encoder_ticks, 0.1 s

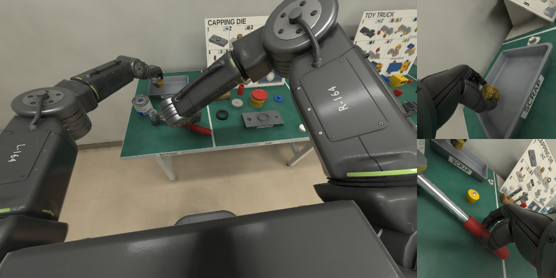R joints 111 0 -127 101 71 -71 130, 497 18 36, 0 0 -100, 92 -40 0, 19, tips 13 22 104, 20 53 105, 6 53 105, -9 36 47, -18 35 43. L joints 86 19 -102 41 95 -29 -4, 768 151 59, 24 0 -97, -87 44 -21, 18, tips 13 -18 104, 13 -59 106, 6 -38 53, -8 -36 47, -18 -34 44. Torso joints 585. Base. Camera 124 -8 492, 54 -7 -84, -13 -99 0
3309,2052,604,3202,2855,1239,3522,19,13,22,104,20,53,105,6,53,105,-9,36,47,-18,35,43,3027,2266,886,2519,3130,1723,1997,18,13,-18,104,13,-59,106,6,-38,53,-8,-36,47,-18,-34,44,585,0,0,2048

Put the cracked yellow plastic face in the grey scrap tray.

3306,2051,602,3200,2853,1240,3523,4,15,40,98,19,44,102,5,47,102,-9,36,47,-17,34,43,2992,2239,911,2459,3148,1736,1943,3,14,-32,101,15,-45,102,6,-38,53,-8,-36,47,-18,-34,44,584,0,0,2048
